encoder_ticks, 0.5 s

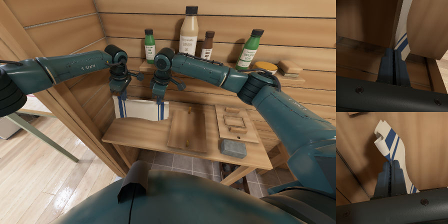R joints 80 24 -76 86 77 -88 -8, 531 -63 148, 14 13 -98, -92 39 -8, 2. L joints 95 14 -101 63 -92 84 -63, 598 102 149, 14 13 -98, -92 39 -8, 2. Torso joints 304. Base. Head -12 46. Camera 108 -17 513, 68 -15 -72, -21 -98 0
2953,2321,1182,3026,2920,1042,1960,2,3131,2205,900,2766,999,3004,1330,2,304,0,0,2048,1911,2571

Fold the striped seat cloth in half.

2937,2332,1160,3082,2859,1067,2008,0,3122,2252,888,2857,956,2948,1387,0,304,0,0,2048,1910,2571
